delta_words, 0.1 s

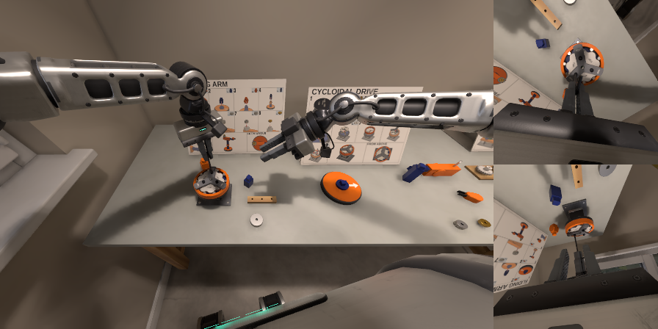R 52 323 328, -77 64 1, -1 0 -100, 28. L -116 347 342, 1 100 -2, -84 0 -54, 5. Base. Head -14 49. Camera 530, 0 75 66, 100 0 0

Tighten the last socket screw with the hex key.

R right 0 tipaway 0 L right 0 ccw 27 close 4
